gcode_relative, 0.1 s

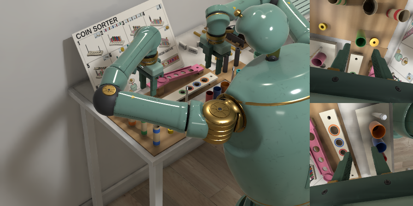R 418 -54 139, 0 0 -100, -100 0 0, 40. L 490 189 124, 0 0 -100, 100 0 0, 44. Base. Camera -605 1068 1241, 59 -49 -64, -64 -77 0

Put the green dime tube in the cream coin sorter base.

T1 G91 G1 X9.6 Y-13.6 Z1.9
